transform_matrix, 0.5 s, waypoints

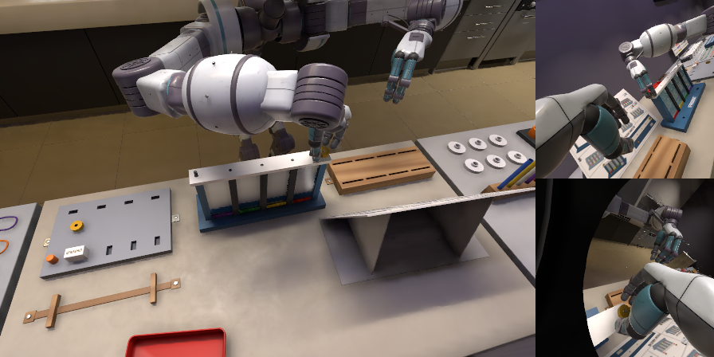R 753 -128 198, 0 4 -100, -48 87 4, 39, tips 21 28 153, 30 88 154, 6 88 154. L 682 124 244, 32 -32 -89, -62 64 -45, 31, tips 21 -32 153, 30 -83 155, 6 -84 155. Camera 1135 -459 669, -57 27 -78, 41 91 2
right matrix: -0.875 -0.484 -0.005 0.753 -0.484 0.874 0.042 -0.128 -0.016 0.039 -0.999 0.198; gripper: 0.039; thumb: 0.021 0.028 0.153; index: 0.030 0.088 0.154; middle: 0.006 0.088 0.154
left matrix: -0.718 -0.618 0.318 0.682 -0.696 0.642 -0.323 0.124 -0.005 -0.453 -0.891 0.244; gripper: 0.031; thumb: 0.021 -0.032 0.153; index: 0.030 -0.083 0.155; middle: 0.006 -0.084 0.155

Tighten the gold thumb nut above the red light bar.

right matrix: -0.798 -0.603 -0.018 0.753 -0.603 0.797 0.027 -0.128 -0.002 0.032 -0.999 0.198; gripper: 0.027; thumb: 0.022 0.035 0.153; index: 0.030 0.081 0.154; middle: 0.005 0.082 0.154
left matrix: -0.719 -0.618 0.318 0.682 -0.695 0.642 -0.323 0.124 -0.004 -0.453 -0.891 0.244; middle: 0.006 -0.083 0.155
